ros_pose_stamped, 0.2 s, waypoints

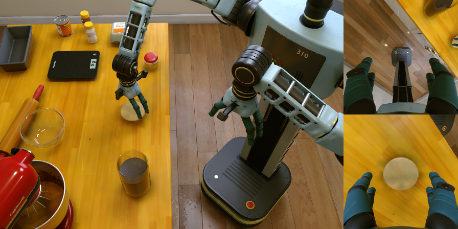R 437 -411 980, 0 0 -100, 0 100 0, 112, tips 19 -66 131, 19 66 131, -19 66 131, -19 -66 131. L 411 21 1272, 0 0 -100, 0 -100 0, 112, tips 19 66 131, 19 -66 131, -19 -66 131, -19 66 131. Camera 875 231 2003, -41 -40 -82, -69 72 0
right_pose: {position: {x: 0.4369, y: -0.4108, z: 0.9798}, orientation: {x: 0.000, y: -1.000, z: -0.001, w: 0.002}}
right_gripper: {position: 0.1117}
right_thumb: {thumb_x: 0.0186, thumb_y: -0.0659, thumb_z: 0.1311}
right_index: {index_x: 0.0186, index_y: 0.0658, index_z: 0.1312}
right_middle: {middle_x: -0.0186, middle_y: 0.0658, middle_z: 0.1312}
right_ring: {ring_x: -0.0186, ring_y: -0.0657, ring_z: 0.1312}
left_pose: {position: {x: 0.4108, y: 0.0210, z: 1.2722}, orientation: {x: -1.000, y: 0.000, z: 0.001, w: 0.001}}
left_gripper: {position: 0.1117}
left_thumb: {thumb_x: 0.0186, thumb_y: 0.0661, thumb_z: 0.1310}
left_index: {index_x: 0.0186, index_y: -0.0661, index_z: 0.1310}
left_middle: {middle_x: -0.0186, middle_y: -0.0661, middle_z: 0.1310}
left_ring: {ring_x: -0.0186, ring_y: 0.0662, ring_z: 0.1310}

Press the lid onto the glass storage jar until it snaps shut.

right_pose: {position: {x: 0.4372, y: -0.4105, z: 0.9800}, orientation: {x: 0.000, y: -1.000, z: -0.001, w: 0.000}}
right_index: {index_x: 0.0186, index_y: 0.0657, index_z: 0.1312}
right_middle: {middle_x: -0.0186, middle_y: 0.0657, middle_z: 0.1312}
left_pose: {position: {x: 0.4112, y: 0.0211, z: 1.2719}, orientation: {x: -1.000, y: 0.000, z: 0.000, w: 0.000}}
